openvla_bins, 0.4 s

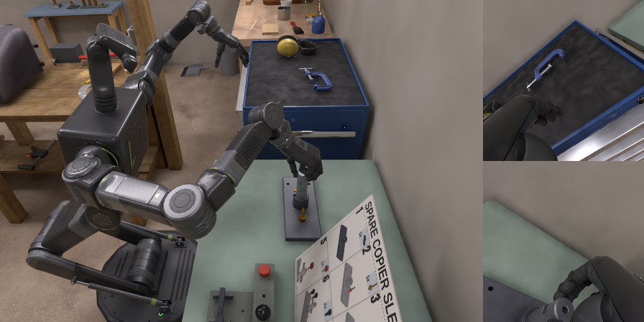R 180 39 966, 7 77 64, 98 8 -20, 21, tips 17 24 124, 22 60 126, 6 61 125, -10 43 56, -22 42 51. L -41 -385 1344, 5 77 64, -100 1 7, 96, tips 15 12 123, 21 -106 124, 4 -106 125, -13 -107 122, -28 -104 102. Base. Camera 1617, -6 -77 -64

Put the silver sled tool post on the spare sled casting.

128 133 133 128 128 128 15 127 128 127 128 128 128 128 128 128 128 128 128 128 128 128 128 128 128 128 128 128 255 128 128 128 128 128 128 128 128 128 128 128 128 128 128 128 128 128 128
